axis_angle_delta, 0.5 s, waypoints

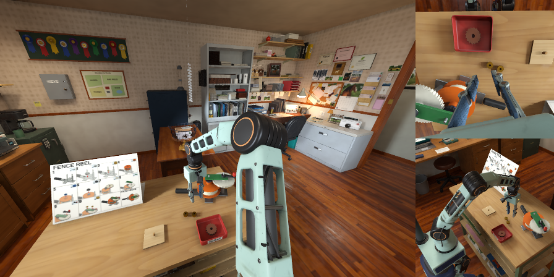R 530 -70 127, 0 0 -100, -17 99 0, 39. Camera 5 98 683, 84 -37 -39, -40 -92 0

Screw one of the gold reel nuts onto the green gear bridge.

position: -0.7 2.0 -7.0; rotation: 0.01 0.00 1.00 22.6
